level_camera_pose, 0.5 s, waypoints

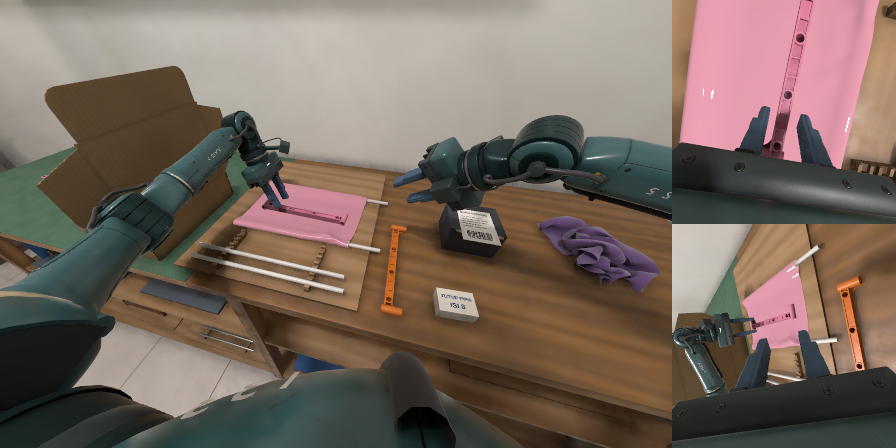R 141 247 376, -51 64 57, 68 71 -19, 36. L -160 380 529, 34 94 -10, -30 1 -95, 34. Base. Head 15 42. Camera 431, 0 67 74, 100 0 0
R535562344449564557568571481036 L460595382534594490470501405034 B500500500 E500500

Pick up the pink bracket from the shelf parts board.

L462601382534594490471501404000
